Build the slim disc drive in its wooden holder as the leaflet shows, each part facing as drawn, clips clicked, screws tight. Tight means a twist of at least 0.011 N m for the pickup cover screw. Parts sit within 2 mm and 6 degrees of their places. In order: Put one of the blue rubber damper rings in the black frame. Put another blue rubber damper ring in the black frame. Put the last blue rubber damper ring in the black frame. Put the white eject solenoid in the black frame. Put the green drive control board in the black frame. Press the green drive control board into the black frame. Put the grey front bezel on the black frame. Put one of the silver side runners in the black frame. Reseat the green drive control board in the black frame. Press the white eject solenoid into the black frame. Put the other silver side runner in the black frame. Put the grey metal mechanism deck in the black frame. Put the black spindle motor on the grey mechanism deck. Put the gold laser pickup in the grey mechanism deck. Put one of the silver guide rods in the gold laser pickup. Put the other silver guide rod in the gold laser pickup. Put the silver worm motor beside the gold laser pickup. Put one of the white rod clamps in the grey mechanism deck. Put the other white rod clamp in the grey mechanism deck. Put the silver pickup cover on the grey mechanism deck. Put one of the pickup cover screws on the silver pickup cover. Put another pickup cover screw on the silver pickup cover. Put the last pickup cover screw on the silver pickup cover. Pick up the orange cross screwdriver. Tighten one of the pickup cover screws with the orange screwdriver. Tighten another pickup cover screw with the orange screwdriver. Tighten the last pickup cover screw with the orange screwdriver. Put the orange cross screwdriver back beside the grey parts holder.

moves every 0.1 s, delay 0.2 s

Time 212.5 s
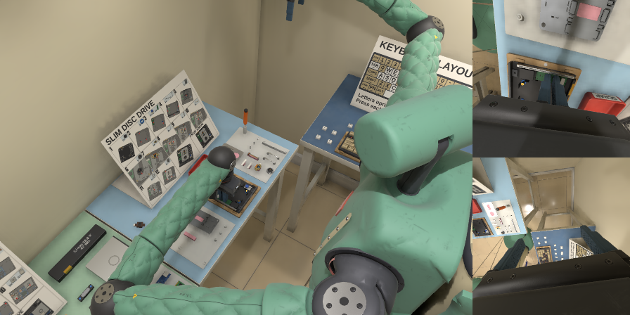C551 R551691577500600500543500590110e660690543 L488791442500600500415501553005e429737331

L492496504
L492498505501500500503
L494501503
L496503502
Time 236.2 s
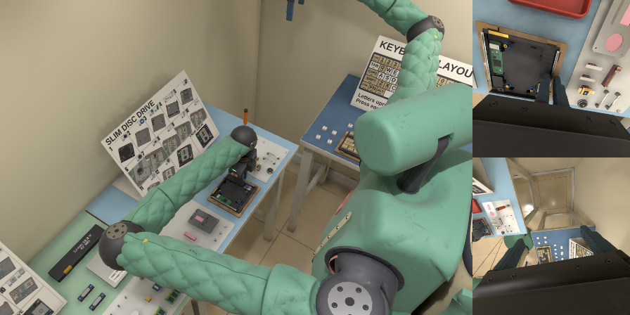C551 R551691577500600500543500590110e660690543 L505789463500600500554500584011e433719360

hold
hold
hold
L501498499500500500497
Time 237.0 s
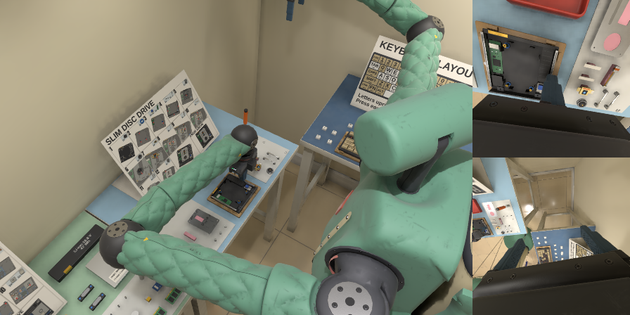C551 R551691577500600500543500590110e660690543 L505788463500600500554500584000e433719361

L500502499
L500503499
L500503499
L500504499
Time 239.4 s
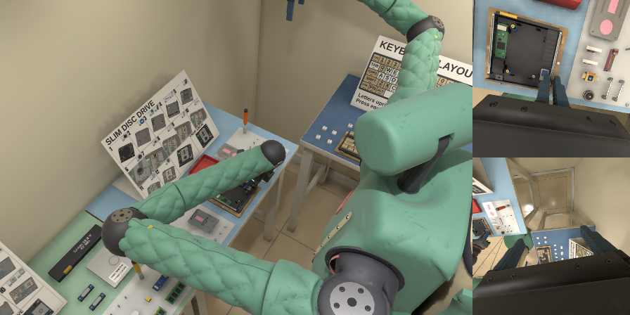C551 R551691577500600500543500590110e660690543 L513788457472594518554500584008e434714367

hold
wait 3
L501500498
L501502498
L500503499
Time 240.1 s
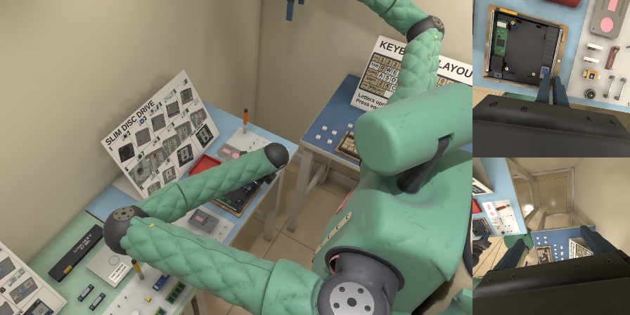C551 R551691577500600500543500590110e660690543 L514788457471594518554500584008e435714367

L500502499
hold
hold
hold
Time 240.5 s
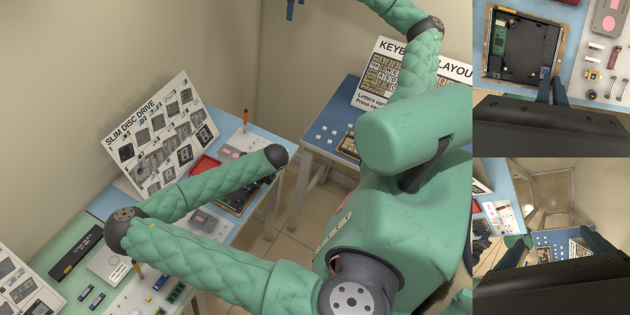C551 R551691577500600500543500590110e660690543 L514790457471594518554500584008e435715367

L501499499500500500497
hold
hold
L500498499
hold
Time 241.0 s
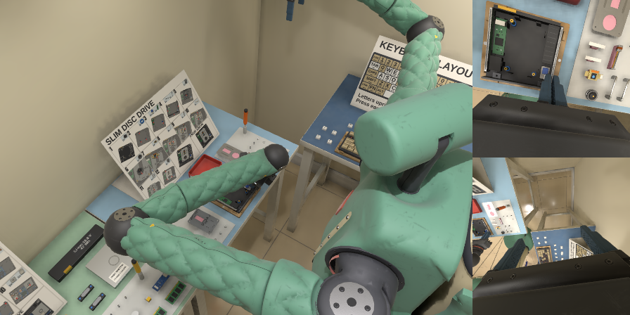C551 R551691577500600500543500590110e660690543 L514790457471594518554500584003e435715367

L500498499500500500497
hold
hold
L501498498500500500506
hold
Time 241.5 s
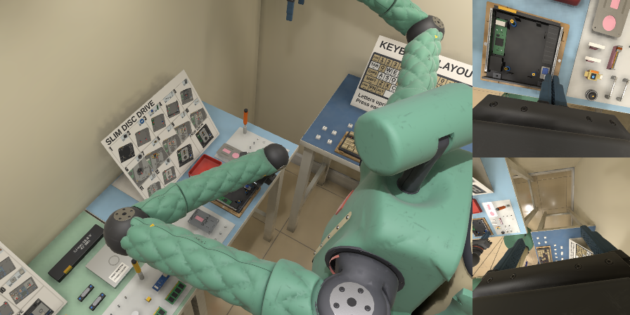C551 R551691577500600500543500590110e660690543 L514790457471594518554500584003e435714367

L500498499
L500498499
hold
hold
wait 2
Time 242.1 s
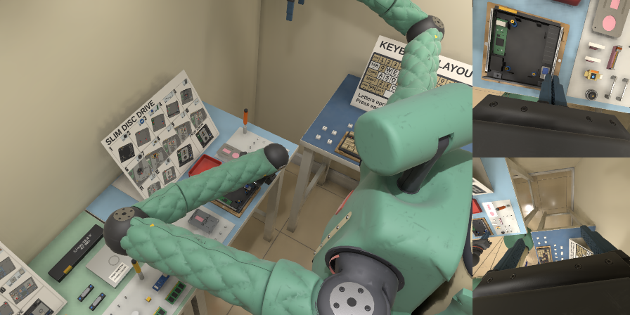C551 R551691577500600500543500590110e660690543 L514789457472594518554500584003e435714367

hold
L500497499
L500495499
L500495499
L501495499
hold
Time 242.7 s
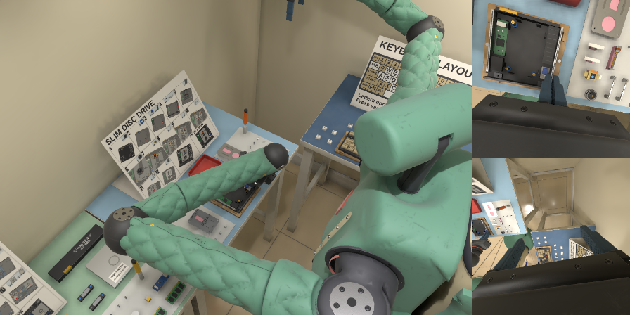C551 R551691577500600500543500590110e660690543 L514788457472594518554500584003e434714367

hold
hold
L500500499
hold
L501501499
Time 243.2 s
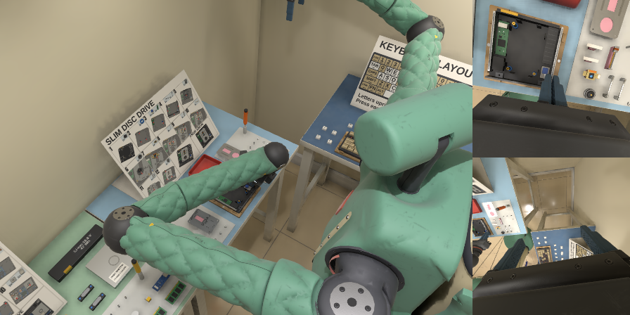C551 R551691577500600500543500590110e660690543 L514788457472594518554500584003e434713367

L501501499
L501502499
L500502499
hold
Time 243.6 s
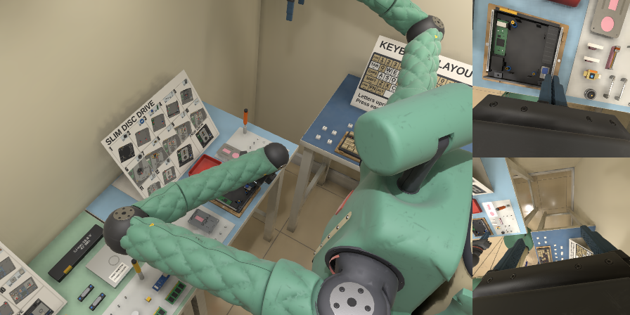C551 R551691577500600500543500590110e660690543 L514789457471594518554500584003e435714367

hold
hold
L501499498500500500514
L501499498501500501506
hold
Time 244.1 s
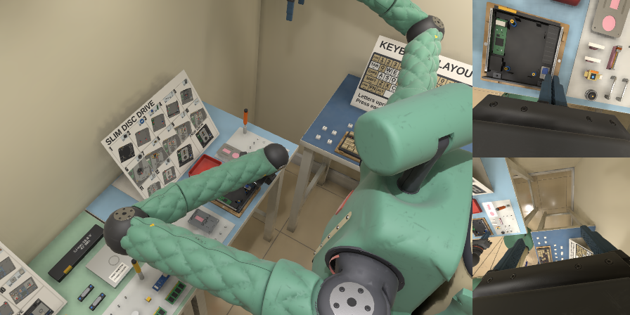C551 R551691577500600500543500590110e660690543 L514790457471594518554500584003e435714367

L500498499500500500500
hold
hold
hold
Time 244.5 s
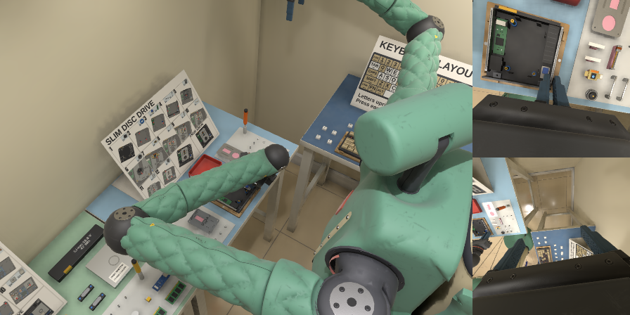C551 R551691577500600500543500590110e660690543 L514789457471594518554500584008e435714367

hold
hold
L501497498
L500495499
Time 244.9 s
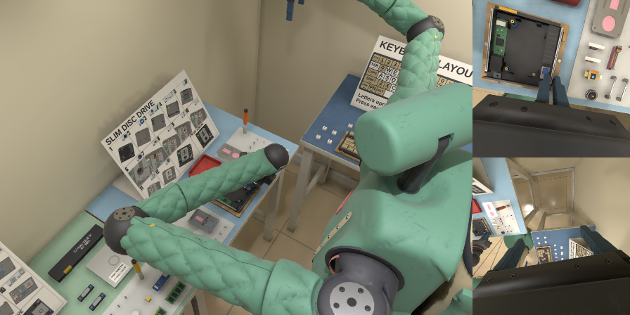C551 R551691577500600500543500590110e660690543 L514789457471594518554500584008e435714367

L498494500499500498500
L496494502497500495503
L492496504495500492503
L489498506494499490497e497509490
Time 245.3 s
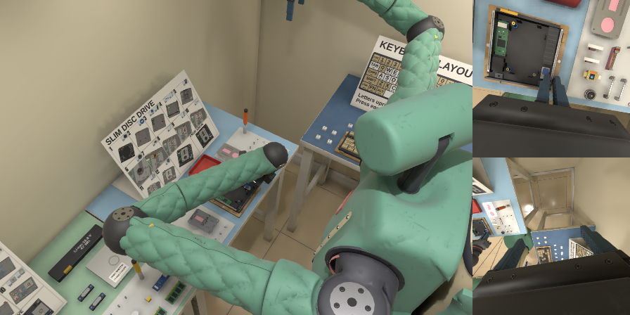C551 R551691577500600500543500590110e660690543 L513788457474595517554500584008e434714366

L488500506493499489497
L488500507493500489500
L489500507493500489500
L491501505494500490500
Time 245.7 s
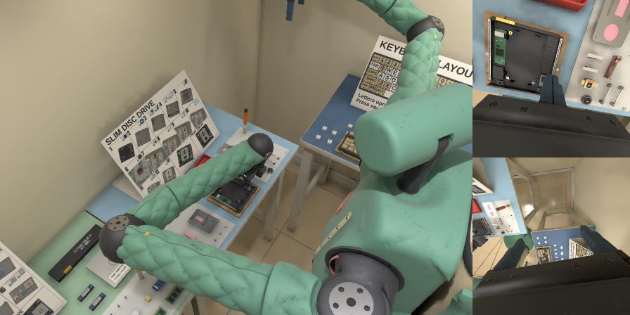C551 R551691577500600500543500590110e660690543 L508788460489599507553500585000e432716362

L494501503496500493500
L497502501498500496497
L499503500499500499497
L500503499
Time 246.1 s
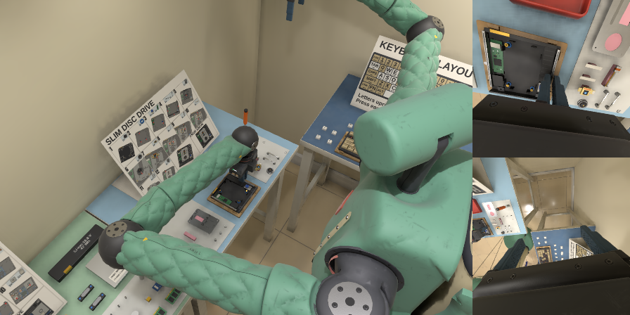C551 R551691577500600500543500590110e660690543 L505789462500600500553500585006e432719360

L501502499
L500503499
L500504500
L500505500
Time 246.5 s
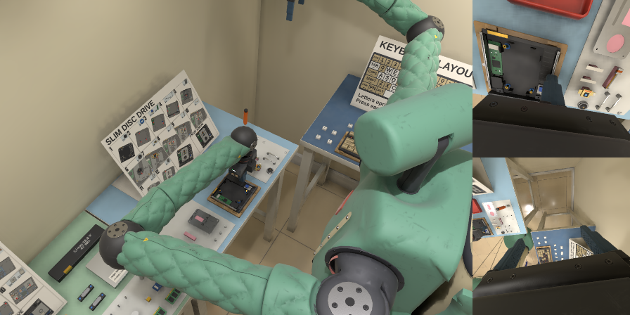C551 R551691577500600500543500590110e660690543 L505790462500600500553500585000e432719360

hold
L501506499
hold
hold
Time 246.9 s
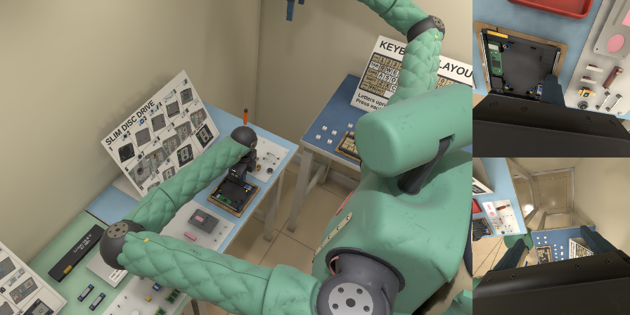C551 R551691577500600500543500590110e660690543 L505790462500600500553500585000e433719361

hold
L501504499
L501502499501500500506
L502498499
L503494498501500501507
L506492495503500505500
L509493492506500508504
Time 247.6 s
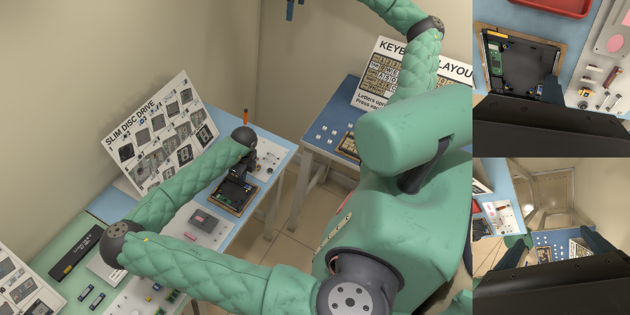C551 R551691577500600500543500590110e660690543 L505790463499600500553500585004e432719361

L511495491507500510500
L512496491507500511500
L512497491508500512500
L512498491508500511503
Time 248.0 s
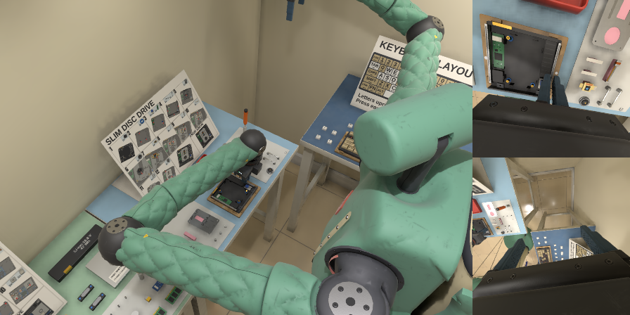C551 R551691577500600500543500590110e660690543 L509787460488599508553500585006e433715363

L510499492506500509500
L508500494504500507500
L504503496502500504500
L502504497
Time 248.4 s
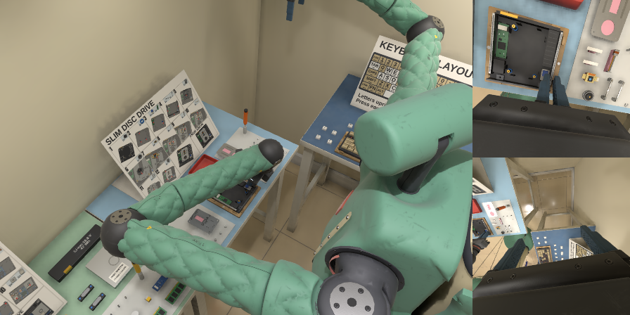C551 R551691577500600500543500590110e660690543 L513787457474595517553500585008e434713367

L501503498
L502501499
hold
L501500499
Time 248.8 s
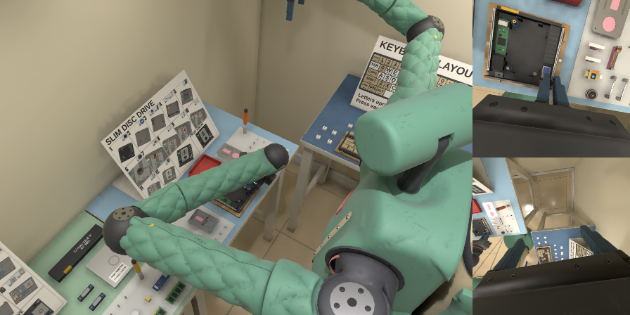C551 R551691577500600500543500590110e660690543 L514789456471594518553500585008e434714367

hold
hold
L500498499500500501497
hold
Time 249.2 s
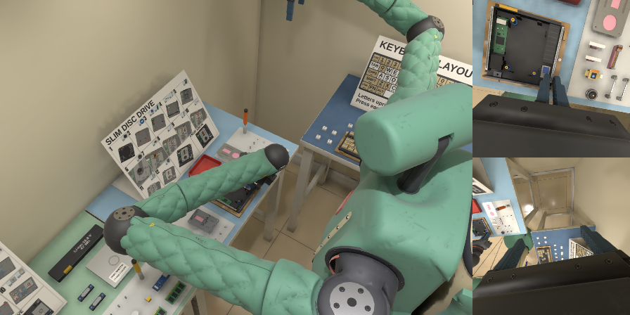C551 R551691577500600500543500590110e660690543 L514790456472594518553500585008e435714367

hold
hold
hold
L500499498500500500497
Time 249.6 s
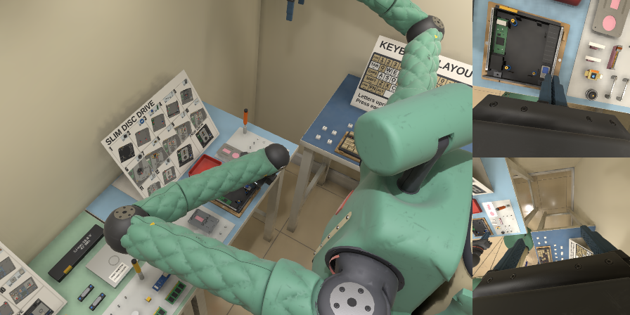C551 R551691577500600500543500590110e660690543 L514789457471594518553500585003e435714368

hold
hold
L501499499501500500506
hold
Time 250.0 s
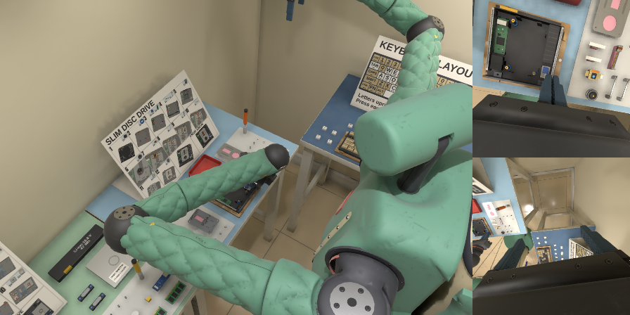C551 R551691577500600500543500590110e660690543 L514789456471594518553500585003e435714368

hold
L500498499
L500497499
hold
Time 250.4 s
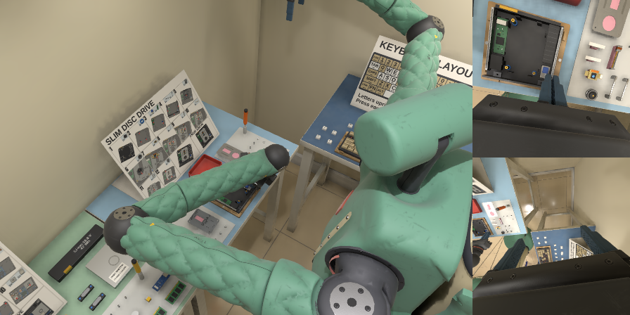C551 R551691577500600500543500590110e660690543 L514789456471594519553500585003e435714368

hold
hold
L501497499
L501495499
L501495499
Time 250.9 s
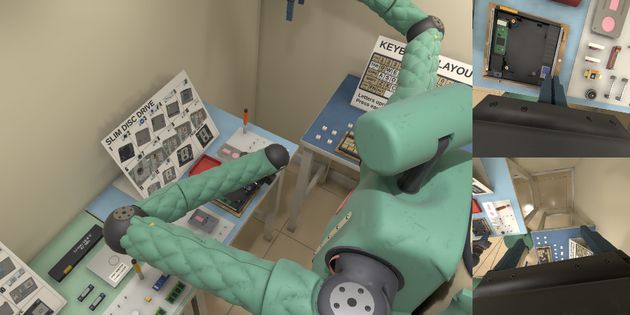C551 R551691577500600500543500590110e660690543 L514789456471594519553500585003e435713368

L501495499
hold
L500498499
L500500499
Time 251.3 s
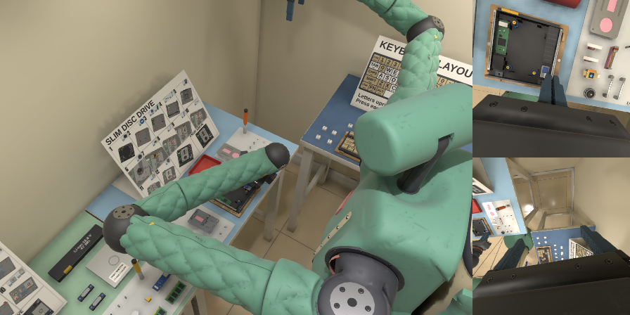C551 R551691577500600500543500590110e660690543 L514787457471594519553500585003e434713368

L500501499
L500502499
L500502499
L500501499
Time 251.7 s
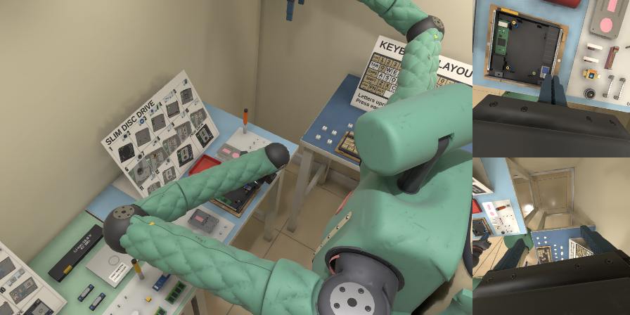C551 R551691577500600500543500590110e660690543 L514788457471594519553500585003e435713368

L501501499
hold
hold
L500498498
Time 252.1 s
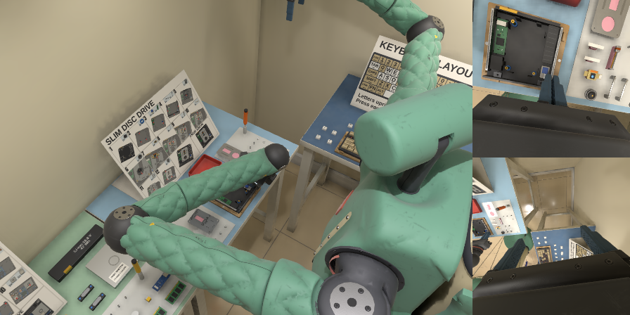C551 R551691577500600500543500590110e660690543 L514789457471594519553500585003e435714368

hold
hold
hold
L501499499500500500514
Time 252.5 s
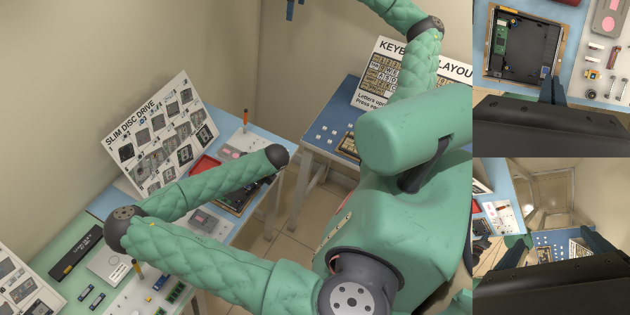C551 R551691577500600500543500590110e660690543 L514789457471594519553500585003e435713368

L501499499500500500506
hold
hold
hold
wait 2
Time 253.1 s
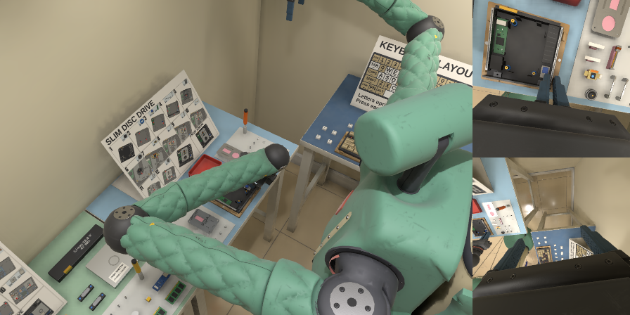C551 R551691577500600500543500590110e660690543 L514789457471594519553500585008e435714368

hold
hold
L500497499
L499495499499500499500
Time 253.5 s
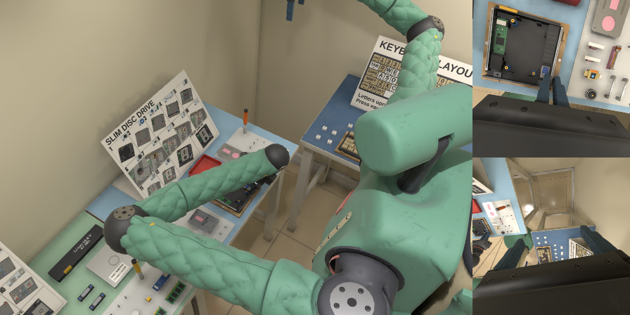C551 R551691577500600500543500590110e660690543 L514789457471594519553500585008e435714368

L497494500498500498500
L495494502497500496503
L493496505496500492503
L491498507494500490497
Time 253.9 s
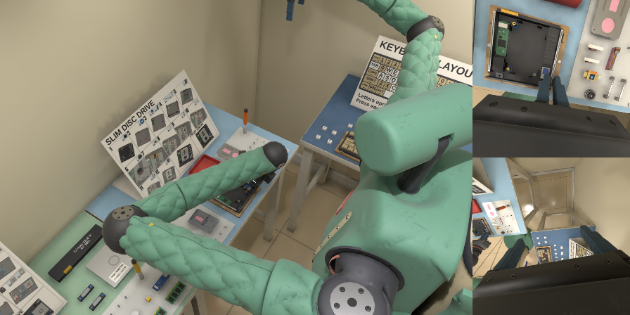C551 R551691577500600500543500590110e660690543 L513788457474595516553500585008e434713367

L490500507493500489497
L489499507493500488497
L490500506494500489500
L491501506494500491497
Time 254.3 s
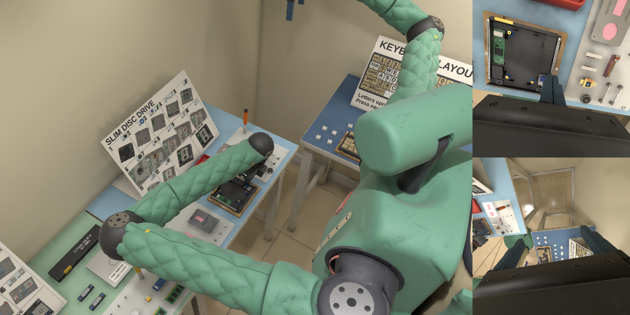C551 R551691577500600500543500590110e660690543 L509788460489599507553500585006e432715362

L493503504496500493500
L496503502498500496500
L498504500
L500504499
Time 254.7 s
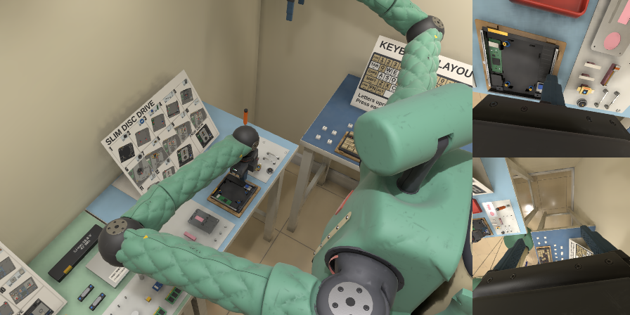C551 R551691577500600500543500590110e660690543 L505789463500600501553500585000e432717361

L500504498500500500500
L500504498
L500506499
L500508499
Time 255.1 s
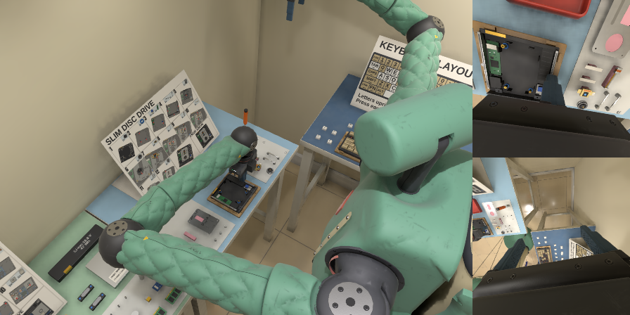C551 R551691577500600500543500590110e660690543 L505790463500600500553500584000e432718361

L500509499
hold
L501510499
hold
hold
